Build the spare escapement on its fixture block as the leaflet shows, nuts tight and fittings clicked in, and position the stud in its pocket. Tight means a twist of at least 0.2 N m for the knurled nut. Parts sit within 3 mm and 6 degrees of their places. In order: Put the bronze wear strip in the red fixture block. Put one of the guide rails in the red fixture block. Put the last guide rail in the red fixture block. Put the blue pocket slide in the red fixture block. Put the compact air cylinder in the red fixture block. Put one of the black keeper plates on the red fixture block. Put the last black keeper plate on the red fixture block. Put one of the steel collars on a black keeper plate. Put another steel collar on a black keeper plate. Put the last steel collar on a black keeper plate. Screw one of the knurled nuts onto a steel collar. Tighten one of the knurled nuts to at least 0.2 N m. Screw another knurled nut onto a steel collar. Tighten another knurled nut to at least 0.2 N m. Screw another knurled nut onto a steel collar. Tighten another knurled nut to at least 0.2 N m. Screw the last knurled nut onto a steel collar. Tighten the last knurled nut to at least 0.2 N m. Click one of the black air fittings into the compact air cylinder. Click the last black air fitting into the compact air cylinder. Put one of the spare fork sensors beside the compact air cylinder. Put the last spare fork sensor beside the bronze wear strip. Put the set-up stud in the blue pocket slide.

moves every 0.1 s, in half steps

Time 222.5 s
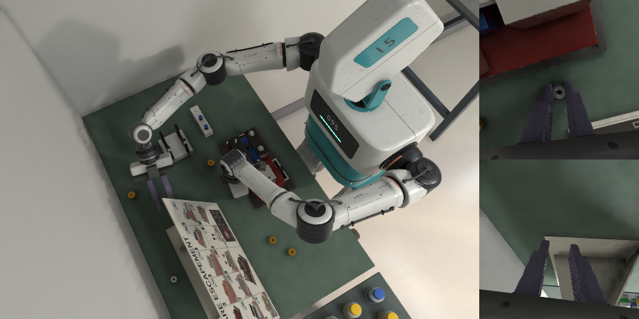C565 R434809347520575437595502532029e472749442 L489821365499600500536500407018e538727312

L500438500
L500434500
L501434504e509460505
L499436502
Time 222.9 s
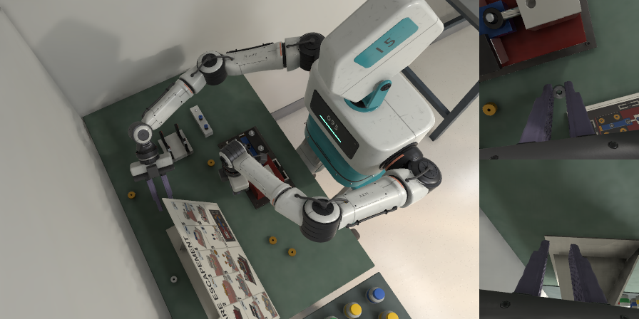C565 R434809346520575437595502532029e472749442 L489807365499600500536500407018e540719312

L498436499
L498436499
L499438502
L504442508
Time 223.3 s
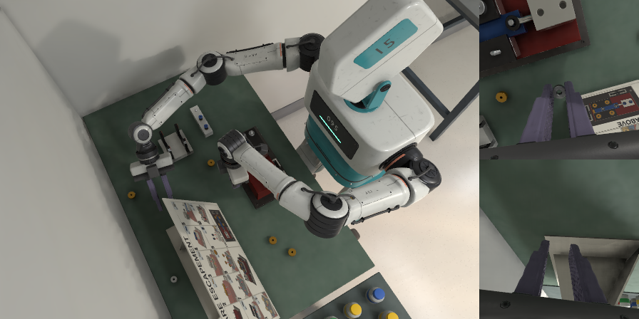C565 R434809347520575437595502532029e471749442 L489793365499600500536500407018e542713312

L508448518
L513468536
L518488551
L519496560
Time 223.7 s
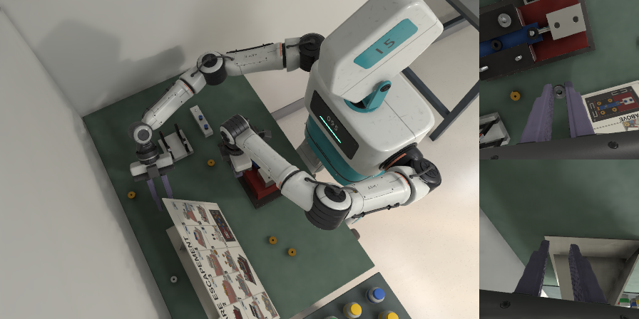C565 R434809347520575437595502532029e471749442 L492785373499600499536500407018e542708316

L521500561
L522502559
L520506556
L515516546
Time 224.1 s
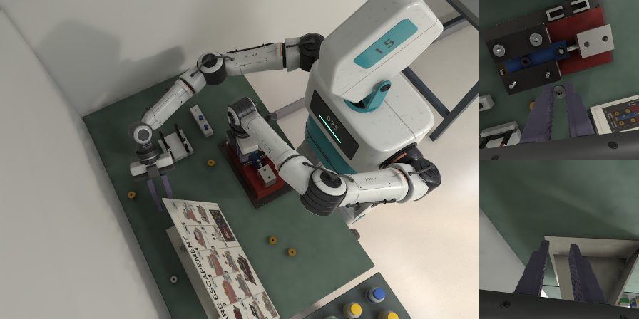C565 R434809347520575437595502532029e471749442 L496786386499600499536500407018e540707324

L510526531
L504528514
L501522504
L502512501
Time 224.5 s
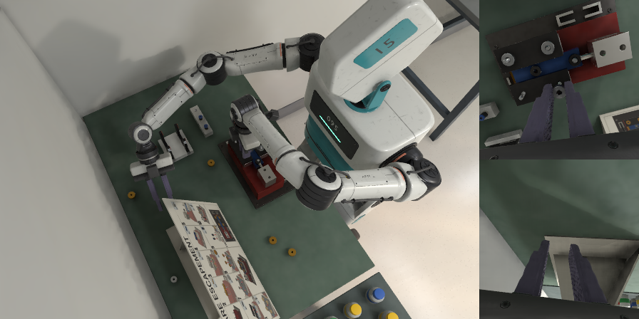C565 R434809347520575437595502532029e471749442 L498791390499600499536500407018e538710327

hold
L500500500
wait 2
L498502499
L499504497
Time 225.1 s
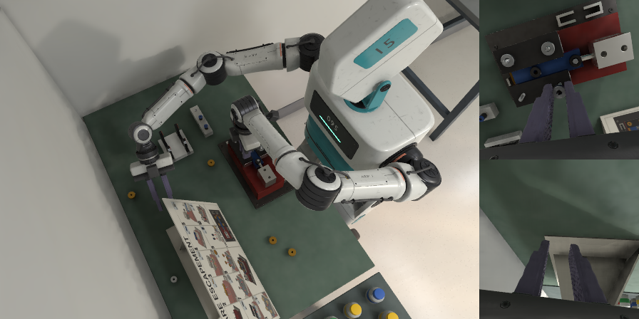C565 R434809347520575437595502532029e471749442 L498792390499600500536500407018e538710327

L501504498
L501504498
L500506500
L500506500
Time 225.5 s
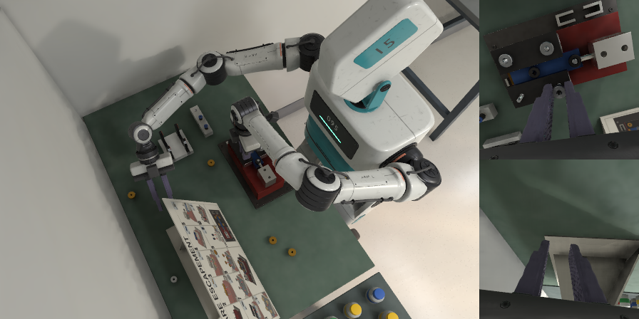C565 R434809347520575437595502532029e471749442 L498793390499600500536500407018e538710327

L500506500
L500506500
hold
L500502500
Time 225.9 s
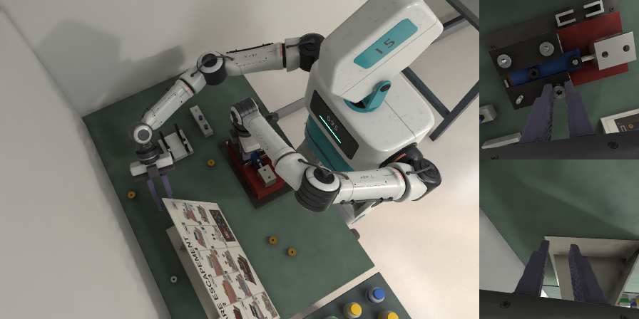C565 R434809347520575437595502532029e471749442 L498794390499600500536500407018e537711327

hold
hold
hold
L500504500
L500506500
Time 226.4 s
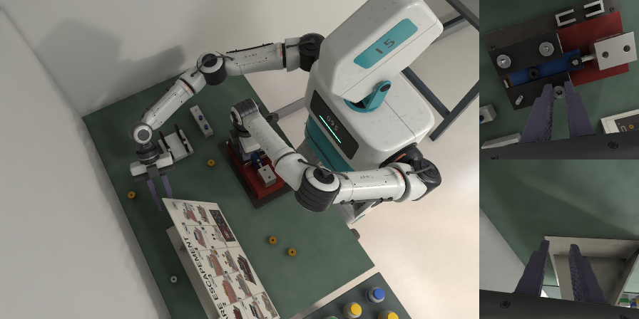C565 R434809347520575437595502532029e471749442 L498795390499600500536500407018e537711327

L500508500
L500510500
L500512500
L500512500
